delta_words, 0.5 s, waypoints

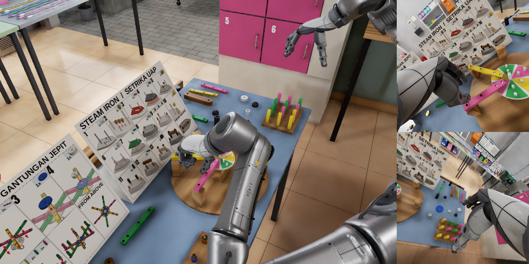R 331 476 903, 0 100 0, -74 0 67, 104, tips 9 -10 133, 25 112 135, 7 113 135, -11 113 131. L -21 665 617, -6 100 4, 85 7 -53, 31, tips 15 -27 134, 26 -75 135, 7 -74 135, -11 -43 71. Base. Camera 804, -1 66 76, 100 2 0

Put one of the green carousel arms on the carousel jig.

R left 1 L left 146 down 16 near 83 tipnear 1 cw 2 tipright 1 open 1t500500500i500500500m500500500r500500500 B500500500
